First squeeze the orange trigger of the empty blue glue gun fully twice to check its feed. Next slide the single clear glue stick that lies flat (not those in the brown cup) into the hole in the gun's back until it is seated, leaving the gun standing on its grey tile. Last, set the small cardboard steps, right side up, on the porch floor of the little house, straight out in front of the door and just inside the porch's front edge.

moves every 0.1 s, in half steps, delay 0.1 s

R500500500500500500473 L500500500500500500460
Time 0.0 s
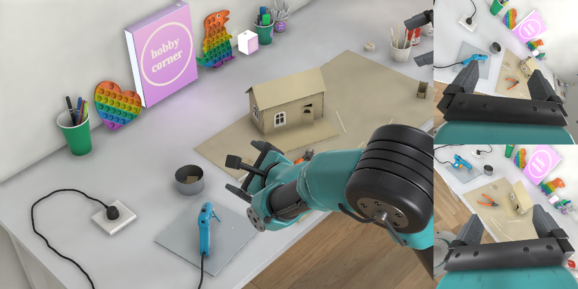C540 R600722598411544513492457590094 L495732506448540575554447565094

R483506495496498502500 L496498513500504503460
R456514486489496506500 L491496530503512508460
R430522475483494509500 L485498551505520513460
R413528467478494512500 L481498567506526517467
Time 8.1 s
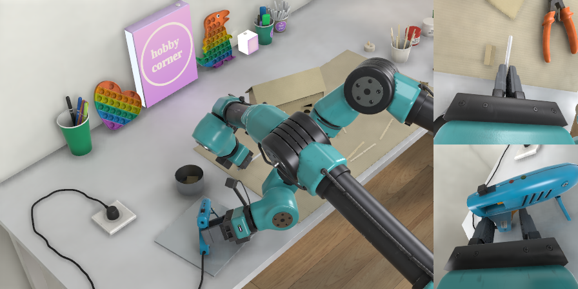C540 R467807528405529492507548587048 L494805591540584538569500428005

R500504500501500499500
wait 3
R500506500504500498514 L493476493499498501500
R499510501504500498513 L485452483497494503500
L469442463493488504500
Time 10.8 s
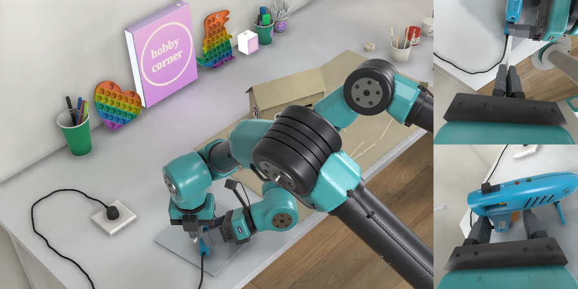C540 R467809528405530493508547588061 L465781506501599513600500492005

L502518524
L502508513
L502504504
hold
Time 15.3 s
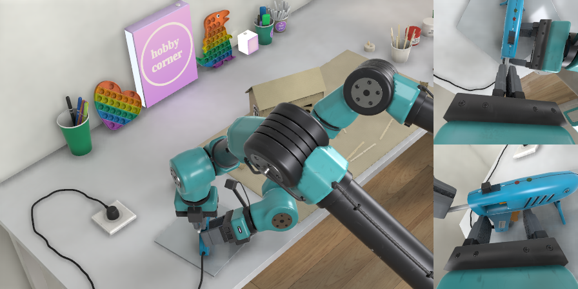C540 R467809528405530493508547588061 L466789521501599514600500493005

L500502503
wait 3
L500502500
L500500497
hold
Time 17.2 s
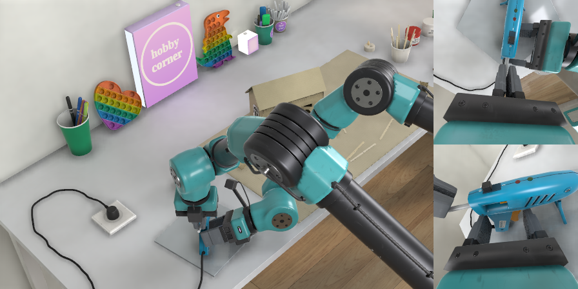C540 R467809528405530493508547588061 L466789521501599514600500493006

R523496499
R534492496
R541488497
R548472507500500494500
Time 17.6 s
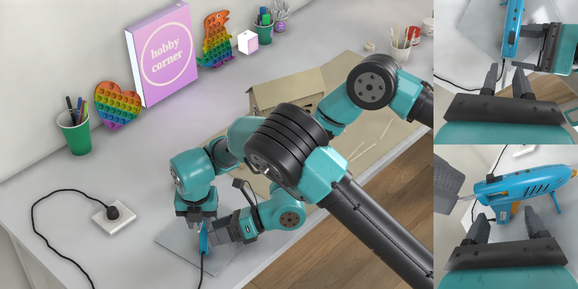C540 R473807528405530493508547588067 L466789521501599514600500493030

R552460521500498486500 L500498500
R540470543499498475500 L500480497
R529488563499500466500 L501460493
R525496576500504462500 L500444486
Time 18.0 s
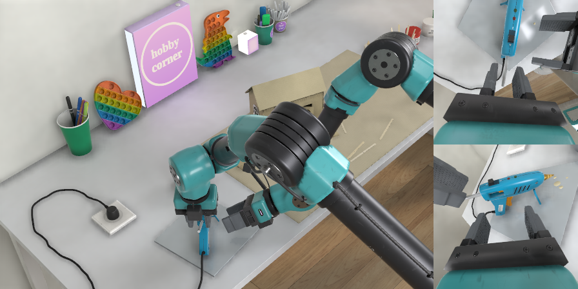C540 R482801534410543492514546588067 L466786521501599514600500493030

R527496580502508463500 L498440482
R524498577503510467500 L496442477
R518500574505512472500 L499450475
R512500566506512476500 L498458476
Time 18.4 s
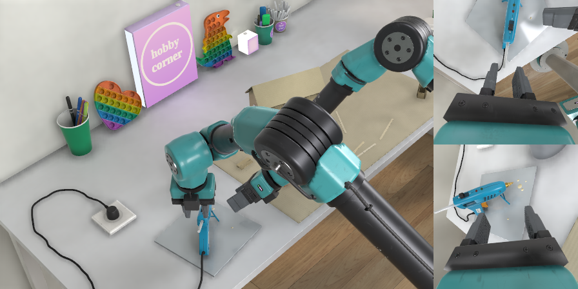C540 R488801551423564498530539587067 L466774517501599514600500493030

R506500552505510483500 L498474484
R504502542505508489500 L500486492
R501502540505508489500 L500490494
R501502540504508487500 L498488493
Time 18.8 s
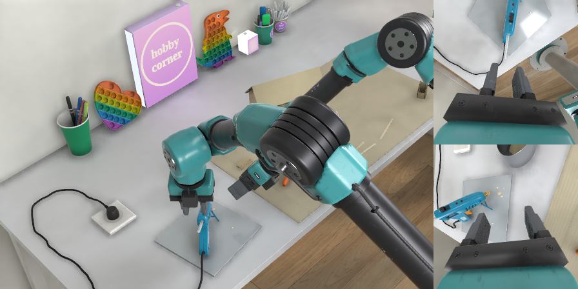C540 R489801562431572505540531586067 L465769514501599514600500493030

R501502537504506490500 L498490493
R502502554505510489500 L500492497
R500500582509518481500
R502498603513526477500 L500500500
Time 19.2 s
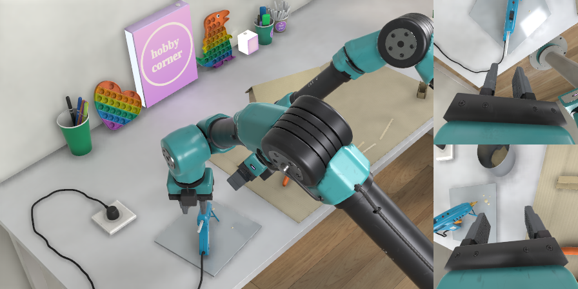C540 R490802573439578513549524584067 L465767513501599514600500493030

R506494607513528477500
R510496603513530480500
R512504599514528483500 L500500500
R507516578512522487500
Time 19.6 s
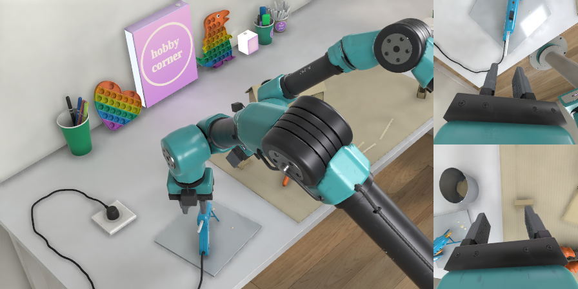C540 R491801595457585532567507574067 L465767512501599514600500493030

R502532548507514493500
R496532519
R496516507
hold
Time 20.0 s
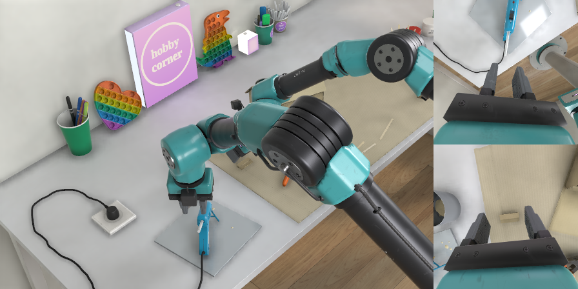C540 R491807604464585538573501568067 L465767512501599514600500493030

R500500500
hold
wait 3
R500516503500500500495
R500532508
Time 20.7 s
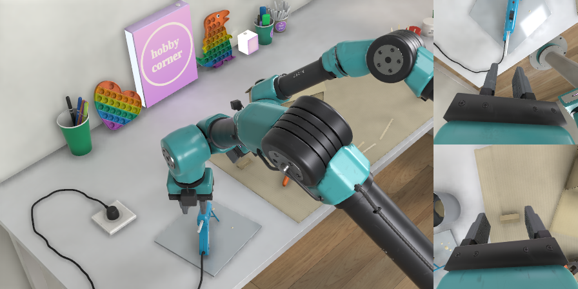C540 R491807604464585538573501568067 L465767512501599514600500493030

R502534507
R500526503
R499520501
R500516500
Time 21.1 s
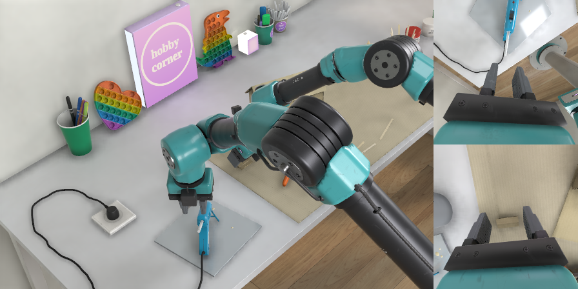C540 R491813605464585538573501568062 L465767512501599514600500493030

R499508499
hold
R500500500
hold
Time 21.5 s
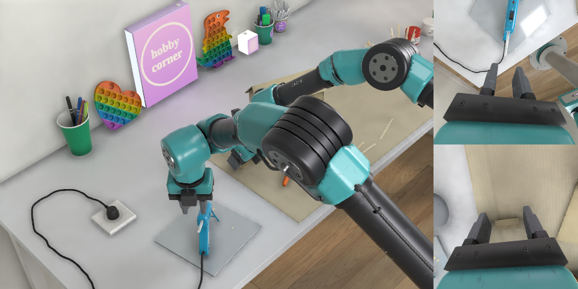C540 R491815605464585538573501568062 L465767512501599514600500493030

R500500500500500500480
hold
hold
hold
hold
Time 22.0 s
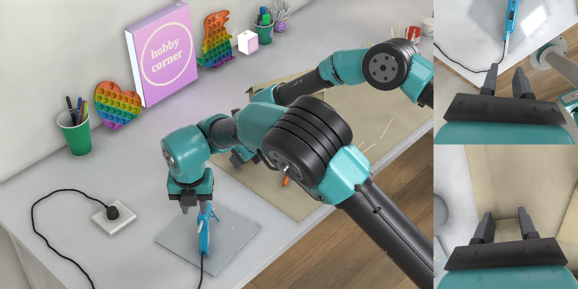C540 R491815605464585538573501568046 L465767512501599514600500493030

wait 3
R503474500
R508448500500502500500
R527436512500506500500
R548444525500510500500
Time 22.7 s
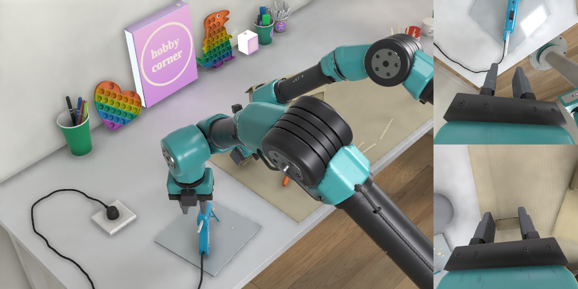C540 R492811605464585539574501568045 L465767512501599514600500493030

R572456540501512501500
R586474548503516500500
R598484553501518499500
R601490548500518500500
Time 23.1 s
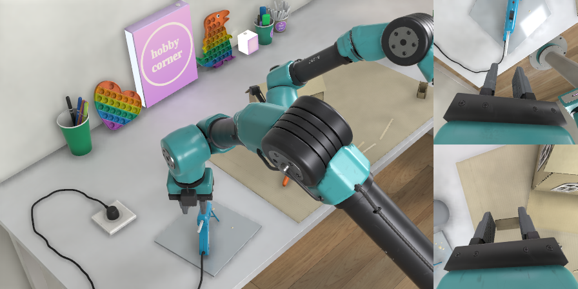C540 R506800613467584543580500561045 L465767512501599514600500493030

R603500545500518500500
R602508541499518499500
R603516536499518499500
R602524532499518499500
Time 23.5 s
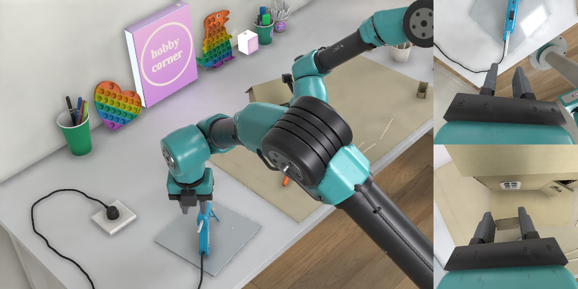C540 R528800623473584547587501549045 L465767512501599514600500493030

R592534531499516499500
R577542529497514497500
R545544523
R518542519500504500500
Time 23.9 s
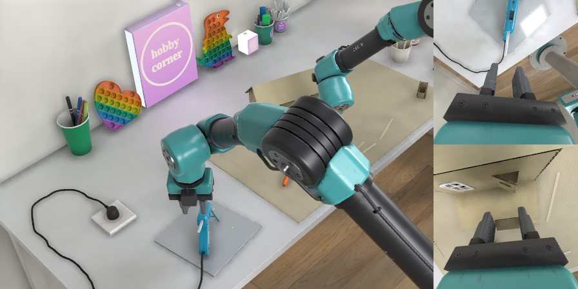C540 R548806630479585548592501539045 L465767512501599514600500493030

R502526510
R500510503
hold
R500500500
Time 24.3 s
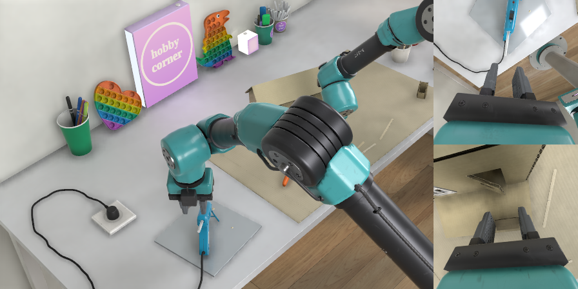C540 R550812632480585549593501537045 L465767512501599514600500493030

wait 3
R500502500
R501504499
R501506499
R501506499
R500504500
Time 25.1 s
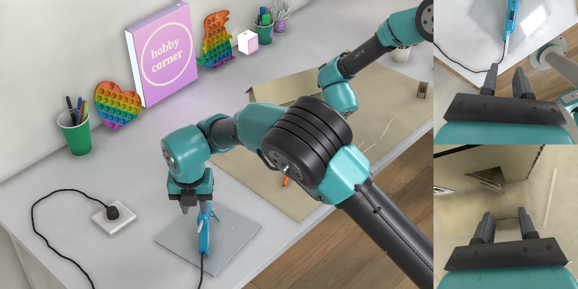C540 R550813632480585549593501537045 L465767512501599514600500493030

R500504500
R500506500
R500506500
R500504500
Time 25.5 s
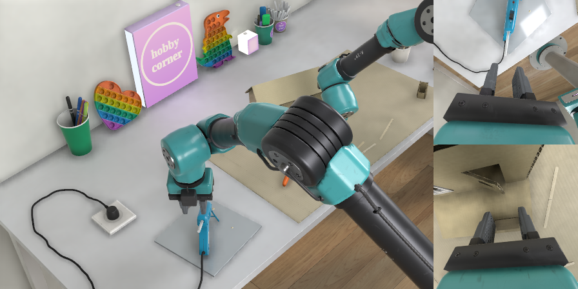C540 R550814632480585549593501537045 L465767512501599514600500493030

R500500500
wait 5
R500500500500500500519
hold
hold
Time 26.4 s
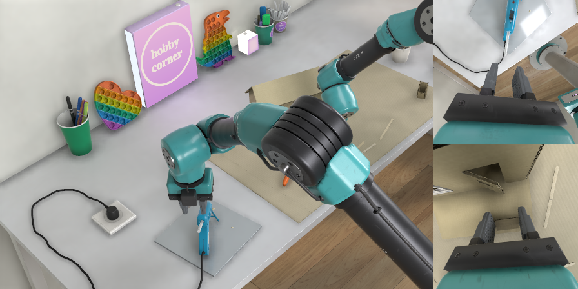C540 R550814632480585549593501537049 L465767512501599514600500493030

hold
hold
hold
R499496499
R501482496
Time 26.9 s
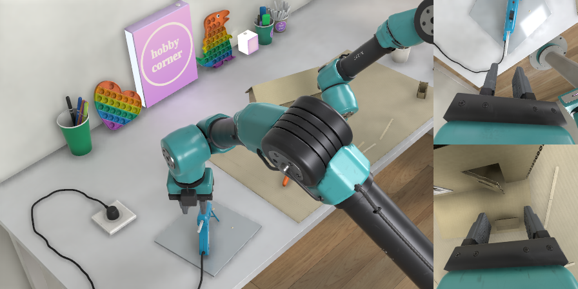C540 R550814632480585549593501537064 L465767512501599514600500493030

R504466490
R509452478
R513442466
R518436454
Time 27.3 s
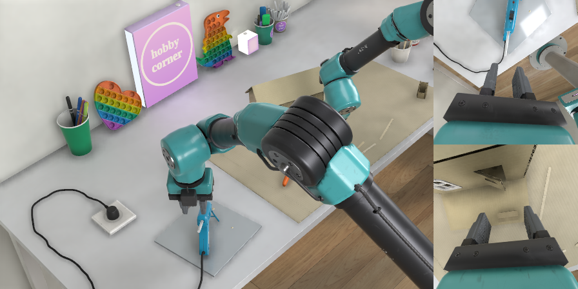C540 R551806629480585549593501537064 L465767512501599514600500493030

R518438448
R516452460
R510466471
hold
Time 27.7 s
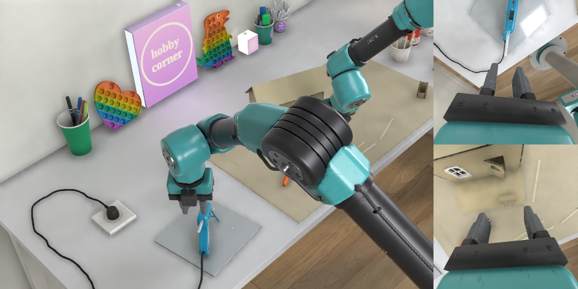C540 R555794619480585549593501537064 L465767512501599514600500493030

R501496496
hold
hold
hold
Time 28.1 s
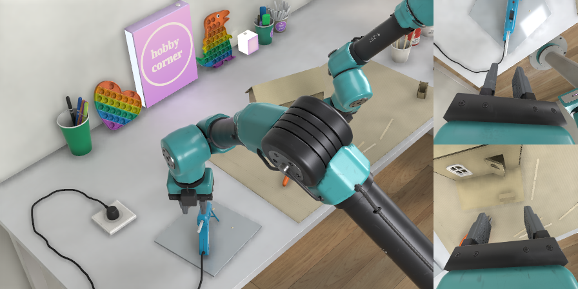C540 R555793618480585549593501537064 L465767512501599514600500493030

hold
hold
hold
hold
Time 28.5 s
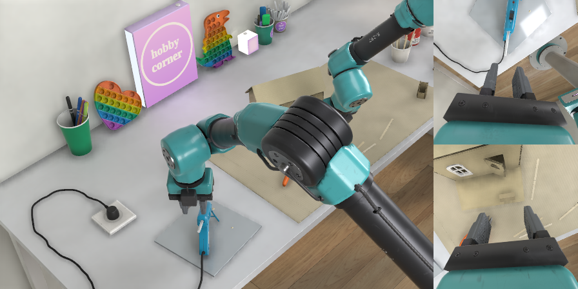C540 R555793618480585549593501537064 L465767512501599514600500493030

hold
hold
hold
hold
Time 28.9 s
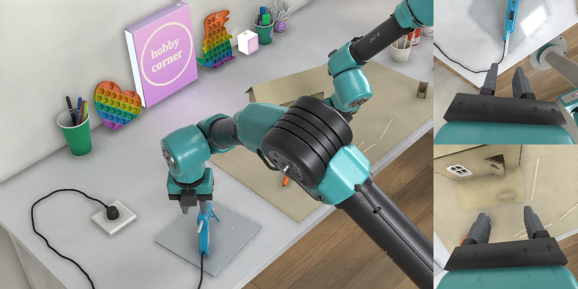C540 R555793618480585549593501537064 L465767512501599514600500493030

done
